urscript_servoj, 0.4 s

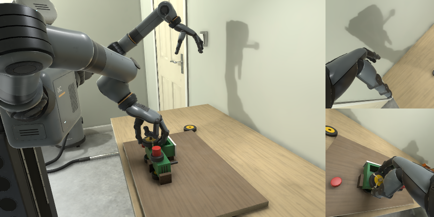R joints 119 82 -107 138 -108 70 -85, 417 -136 94, 0 0 -100, 98 -20 0, 50, tips 17 11 124, 26 79 125, 6 77 124, -13 40 64. L joints 78 76 -36 73 -101 90 -167, 626 324 330, 0 0 -100, -100 0 0, 96, tips 17 13 122, 29 -106 123, 6 -107 125, -18 -107 121. Torso joints 538. Camera 427 -826 428, 5 95 -32, 100 -7 -5
servoj([2.0794, 1.4254, -1.8734, 2.4063, -1.8917, 1.2229, -1.4816]) # right
rq_move(121) # right
set_thumb([0.017, 0.011, 0.124]) # right
set_index([0.026, 0.079, 0.125]) # right
set_middle([0.006, 0.077, 0.124]) # right
set_ring([-0.013, 0.040, 0.064]) # right
servoj([1.3602, 1.3228, -0.6338, 1.2726, -1.7689, 1.5647, -2.9171]) # left
rq_move(0) # left
set_thumb([0.017, 0.013, 0.122]) # left
set_index([0.029, -0.106, 0.123]) # left
set_middle([0.006, -0.107, 0.125]) # left
set_ring([-0.018, -0.107, 0.121]) # left
set_torso([0.538])

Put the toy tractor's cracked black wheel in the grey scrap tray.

servoj([2.1554, 1.4660, -1.8673, 2.3946, -1.8005, 1.2429, -1.5525]) # right
rq_move(162) # right
set_thumb([0.018, 0.027, 0.122]) # right
set_index([0.025, 0.069, 0.124]) # right
set_middle([0.006, 0.069, 0.122]) # right
set_ring([-0.013, 0.040, 0.060]) # right
servoj([1.3586, 1.3241, -0.6332, 1.2743, -1.7681, 1.5640, -2.9168]) # left
